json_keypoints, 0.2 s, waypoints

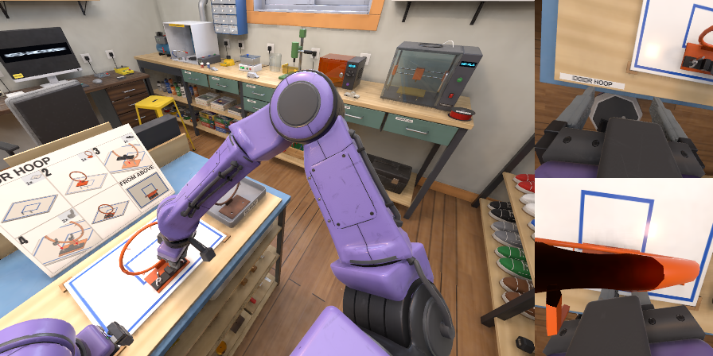R 506 -97 55, 25 15 -96, 51 -86 0, 24. L 364 101 126, 29 6 -96, 21 -98 0, 94. Base. Camera 111 -59 605, 55 -53 -64, -70 -72 0
{"right": {"points": [475.8, -115.4, 169.6, 494.9, -78.7, 54.9, 517.1, -116.2, 54.9]}, "left": {"points": [329.5, 94.3, 240.7, 375.7, 45.7, 126.0, 352.2, 157.3, 125.9]}, "base": [0.0, 0.0, 0.000]}

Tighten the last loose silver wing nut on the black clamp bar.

{"right": {"points": [475.6, -115.0, 169.2, 501.1, -88.7, 54.5, 511.1, -106.0, 54.4]}, "left": {"points": [329.5, 93.3, 240.3, 375.7, 44.8, 125.6, 352.3, 156.3, 125.6]}}
